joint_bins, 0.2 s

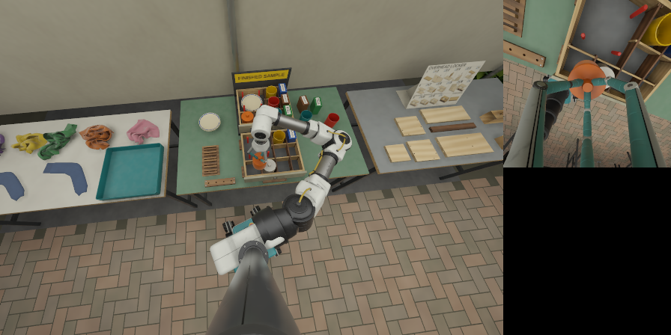R joints 68 64 -57 122 -92 107 -9, 378 -248 211, -1 -2 -100, -44 -90 2, 17, tips 0 -15 198, 14 8 199, -12 8 198. Torso joints 382. Base. Camera 46 -35 1081, 32 -15 -93, -44 -90 0

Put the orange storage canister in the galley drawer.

132 120 112 127 120 119 136 35 128 128 128 127 127 127 128 128 128 128 128 128 128
